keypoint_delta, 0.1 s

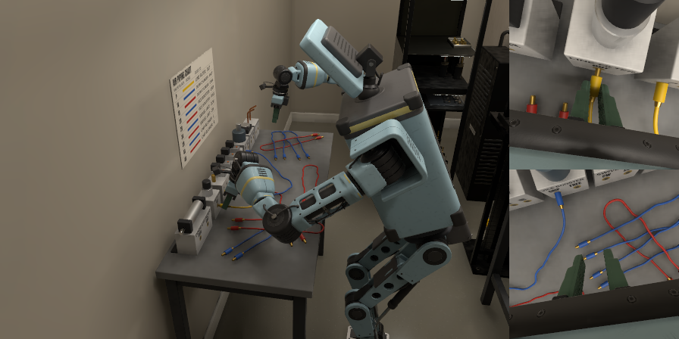R 66 728 1809, -17 99 4, 22 0 98, 28. L -142 868 1319, -41 91 9, 21 0 98, 13. Base. Camera 916, -2 48 88, 100 4 0

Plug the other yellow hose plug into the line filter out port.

R500500500 L488500503492498488498498514 B500500500
